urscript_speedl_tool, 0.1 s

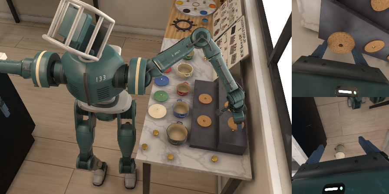R -641 866 669, 0 100 0, 100 0 -10, 110. L 469 1048 756, 31 95 0, 0 0 100, 77. Base. Camera 1216, 1 75 66, 100 -1 0

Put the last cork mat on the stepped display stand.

speedl(in_tool([0.000, 0.000, 0.000, 0.00, 0.00, 0.00]), a=5) # right
rq_move(0) # right
speedl(in_tool([0.009, 0.001, 0.029, 0.00, 0.00, 0.00]), a=5) # left
rq_move(82) # left
set_base([0.000, 0.000, 0.00])
